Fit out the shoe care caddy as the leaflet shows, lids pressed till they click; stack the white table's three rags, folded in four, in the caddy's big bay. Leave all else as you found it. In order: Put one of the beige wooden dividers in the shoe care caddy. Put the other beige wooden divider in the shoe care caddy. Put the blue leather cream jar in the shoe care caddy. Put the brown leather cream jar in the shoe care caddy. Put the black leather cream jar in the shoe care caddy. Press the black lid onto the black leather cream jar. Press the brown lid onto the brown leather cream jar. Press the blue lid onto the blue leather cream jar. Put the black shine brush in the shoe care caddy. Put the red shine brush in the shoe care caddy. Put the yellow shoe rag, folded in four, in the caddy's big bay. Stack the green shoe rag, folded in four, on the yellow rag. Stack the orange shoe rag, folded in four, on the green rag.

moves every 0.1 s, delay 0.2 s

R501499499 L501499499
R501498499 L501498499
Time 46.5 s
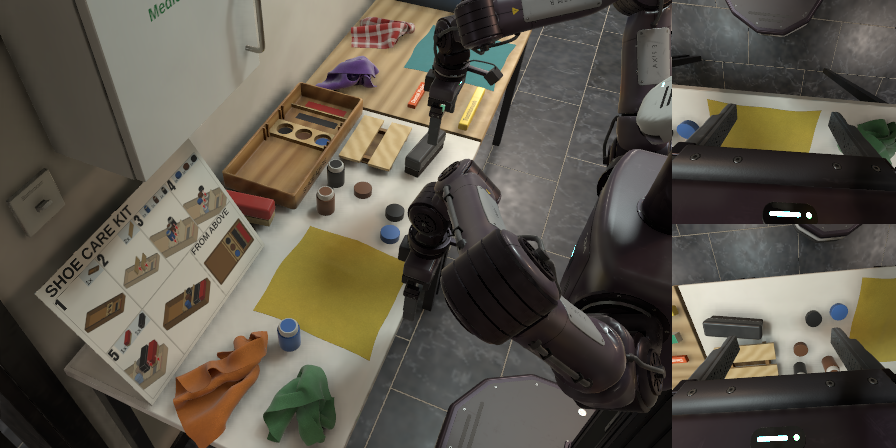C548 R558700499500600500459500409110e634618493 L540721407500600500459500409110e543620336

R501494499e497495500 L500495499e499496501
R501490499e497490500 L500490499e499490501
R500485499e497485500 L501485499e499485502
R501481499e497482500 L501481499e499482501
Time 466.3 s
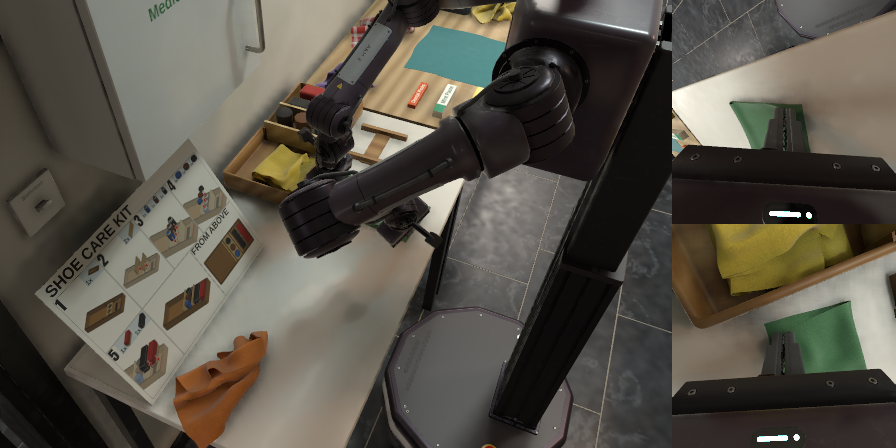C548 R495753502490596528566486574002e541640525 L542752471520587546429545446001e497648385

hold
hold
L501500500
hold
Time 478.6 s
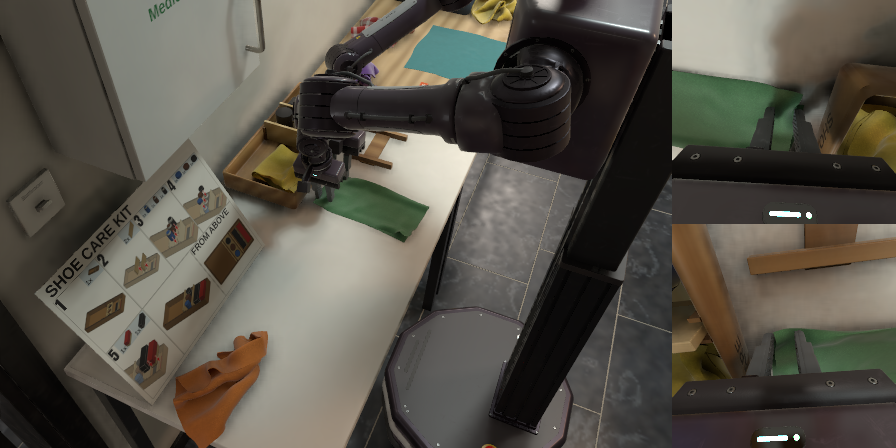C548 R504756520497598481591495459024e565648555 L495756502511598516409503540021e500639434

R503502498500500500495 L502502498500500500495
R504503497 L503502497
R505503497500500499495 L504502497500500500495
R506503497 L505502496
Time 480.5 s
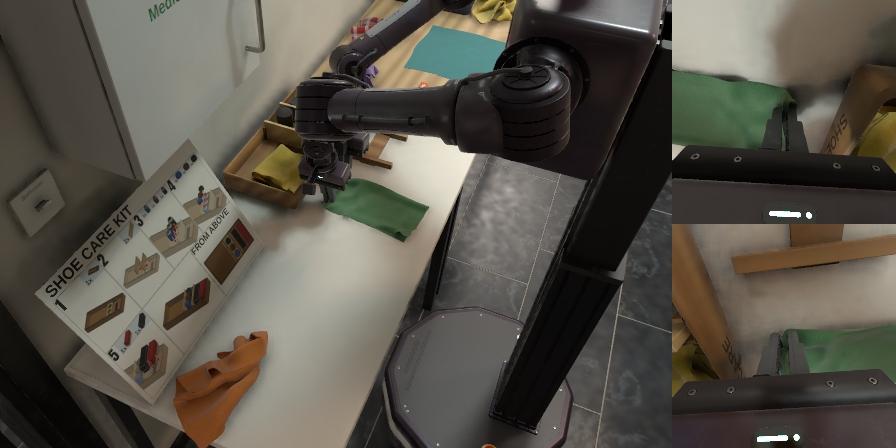C548 R506756519496598480591495459009e567648557 L498756500511598517409504541004e499638432

R504496499501500502500 L500494499500500502500
R501492500502500503500 L500491499501500503500
R500488500502500504500 L500489499502500504500
R499486500502499505500 L499487499502500505500
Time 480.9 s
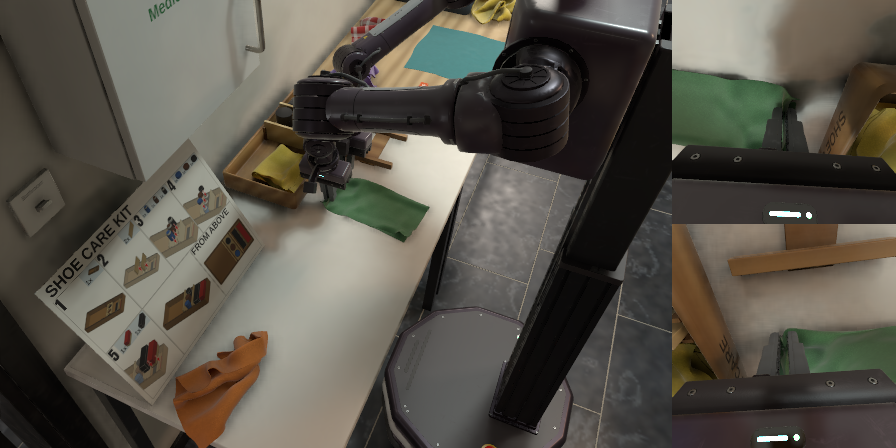C548 R507755519494598482591498459009e568648558 L498754500509598517409501541004e498637431

R499485500503499507500 L497485500502500507500
R498483502503499508500 L497483501502500509500
R496482502502499509500 L497481501502499510500
R495481502502499510500 L497481501502499510500
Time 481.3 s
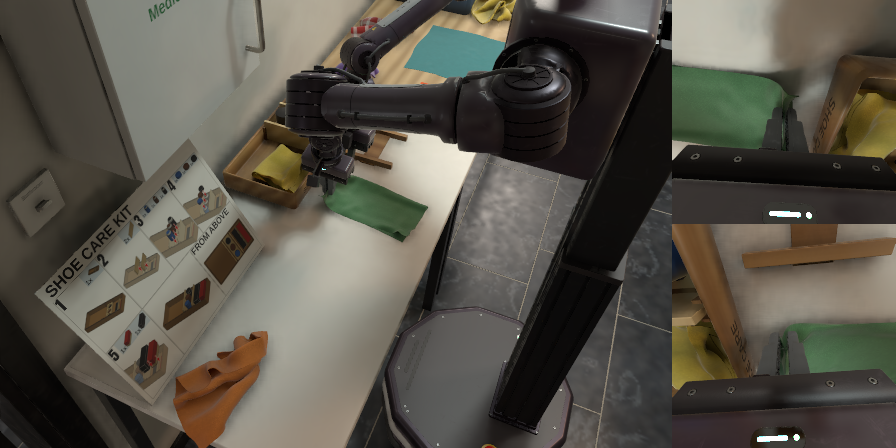C548 R506749519485598485591508460009e572645562 L497748501500598520409491541004e496633429

R495481502502499511500 L495481502503499511500
R493481503502498512500 L494481503503498512500e499487503
R491482503502497513500 L492482504502497513500e501487508
R490482504502497514500 L491483504502497513500
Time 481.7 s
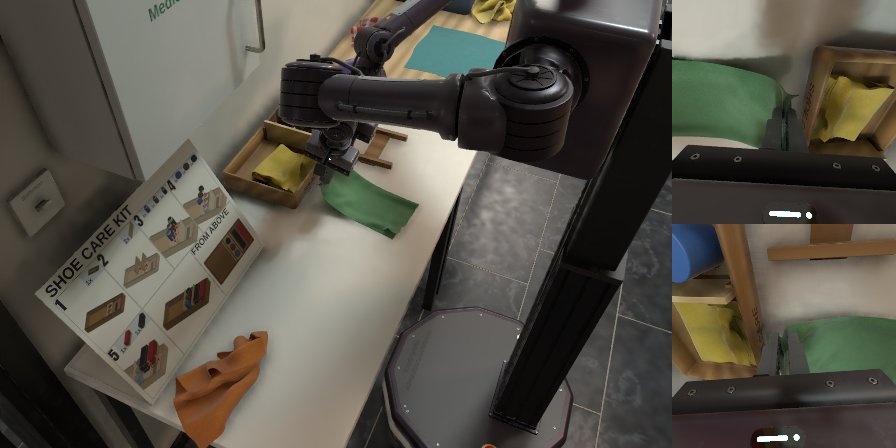C548 R504741521470595488590524462009e579642567 L495740502483596523411475538004e494628427

R490483505501497514500 L491483504502498513500
R491485504501497512500 L492485504502498512500
R492488503501498510500 L494488503502498510500
R495492501501499506500 L496492501501498506500
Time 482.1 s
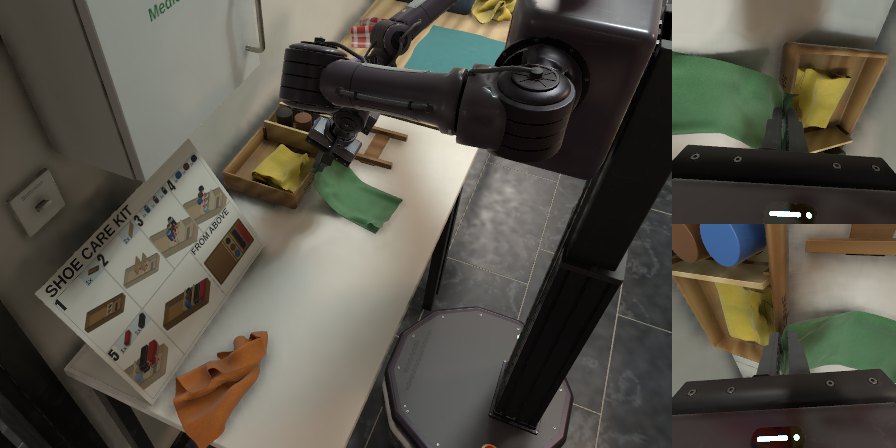C548 R499733523452587488584542467009e587640571 L491732504464590525416457534004e495623430

R499496499500499503500 L498496499500499503500
hold
hold
hold
